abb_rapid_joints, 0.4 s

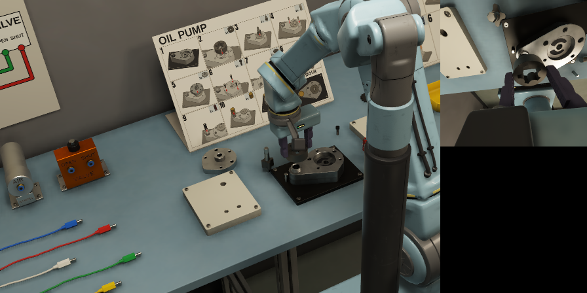R joints -7 14 4 123 -14 50 -3, 438 68 110, 0 1 -100, 3 -100 -1, 49. Torso joints 437. Camera -518 540 972, 75 -25 -61, -40 -91 -12
MoveAbsJ [-6.5,14.0,4.0,123.2,-14.0,49.8,-3.5], vmax, fine, tool0;
g_MoveTo 49.0;
Set_torso [437.1];

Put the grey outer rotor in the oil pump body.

MoveAbsJ [1.4,16.2,1.3,126.1,-11.7,43.8,-12.7], vmax, fine, tool0;
g_MoveTo 39.6;
